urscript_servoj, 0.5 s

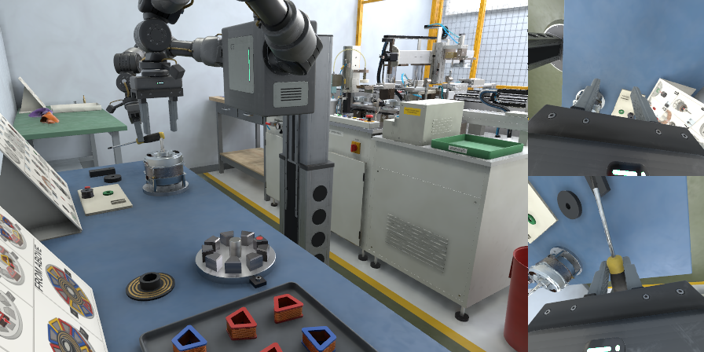R joints 102 53 -115 120 -55 10 -16, 433 -259 110, -6 35 -93, -14 -93 -34, 26. L joints 126 35 -119 125 -68 19 96, 442 247 233, 0 0 -100, 98 18 0, 55. Torso joints 794. Base. Camera 595 1175 390, -40 -87 -30, -91 42 -1
servoj([1.7794, 0.9211, -2.0149, 2.0931, -0.9620, 0.1805, -0.2753]) # right
rq_move(195) # right
servoj([2.1912, 0.6164, -2.0718, 2.1815, -1.1872, 0.3366, 1.6815]) # left
rq_move(127) # left
set_torso([0.794])
set_base([0.000, 0.000, 0.0000])

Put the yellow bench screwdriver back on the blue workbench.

servoj([1.7450, 0.8275, -2.1705, 2.1301, -1.0981, -0.1363, -0.5982]) # right
rq_move(254) # right
servoj([2.1666, 0.6736, -2.1037, 2.1998, -1.1929, 0.2846, 1.6347]) # left
set_base([0.000, 0.000, 0.0004])
